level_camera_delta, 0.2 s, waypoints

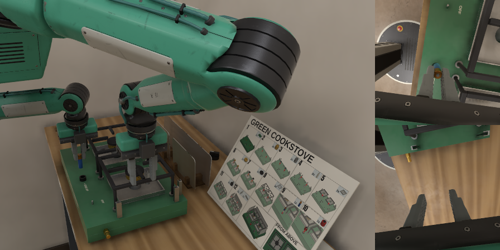R -96 485 731, 0 100 0, 90 0 45, 40. L -326 570 974, -8 98 16, 89 0 45, 13. Base. Camera 717, 1 42 91, 100 -3 0

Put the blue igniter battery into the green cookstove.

R500500500500500500500 L506514489500500500487 B500500500
